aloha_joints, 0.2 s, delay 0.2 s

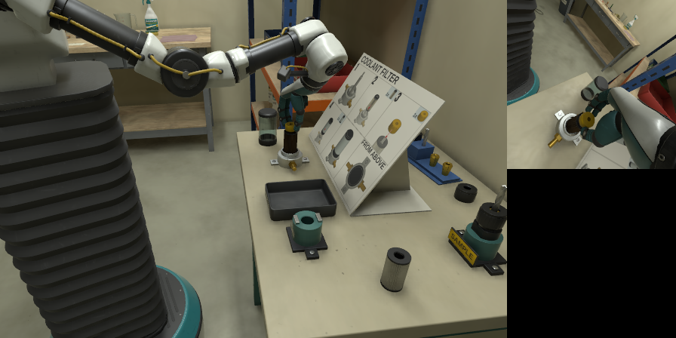R joints 50 10 54 45 -107 -88, 565 -227 121, 1 0 -100, -5 100 0, 29, tips 16 24 125, 25 68 125, 6 67 125, -11 43 56, -22 42 51. Torso joints 461. Base. Camera 109 -951 491, 36 78 -52, 90 -43 -2
[0.873, 0.182, 0.951, 0.786, -1.865, -1.542, 0.30, 0.016, 0.024, 0.125, 0.025, 0.068, 0.125, 0.006, 0.067, 0.125, -0.011, 0.043, 0.056, -0.022, 0.042, 0.051, 0.461, 0.000, 0.000, 0.000]

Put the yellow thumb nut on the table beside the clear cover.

[0.568, 0.197, 1.460, 0.674, -1.589, -0.776, 0.47, 0.015, 0.017, 0.124, 0.023, 0.077, 0.125, 0.006, 0.076, 0.125, -0.010, 0.041, 0.061, -0.022, 0.040, 0.055, 0.461, 0.000, 0.000, 0.000]
